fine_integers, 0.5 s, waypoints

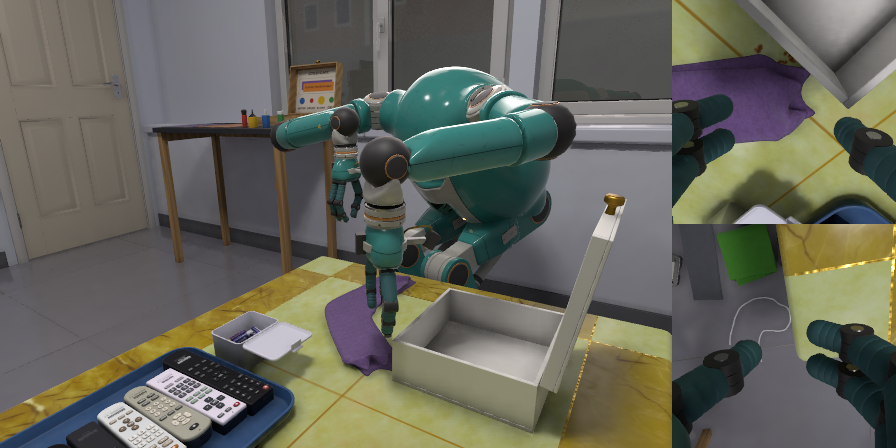R 415 17 128, -1 0 -100, 94 33 0, 27, tips 0 -22 145, 12 22 146, -12 21 146. L 616 467 95, -2 -7 -100, 42 90 -7, 61, tips 0 40 146, 12 -38 146, -12 -38 146. Base. Camera 965 977 413, -45 -85 -27, -88 48 -3
41546,1695,12771,-18154,-25587,45,2662,0,-2225,14544,1152,2163,14631,-1151,2130,14626,61569,46722,9545,-6792,-30597,1093,6066,0,3953,14563,1151,-3813,14649,-1152,-3833,14633,0,0,0

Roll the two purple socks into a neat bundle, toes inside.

41564,1737,12727,-18153,-25590,49,2670,0,-2245,14522,1152,2146,14623,-1151,2195,14630,62674,44989,1440,-3658,-31119,1192,6107,0,3947,14569,1152,-3874,14612,-1152,-3885,14601,-9,7,0
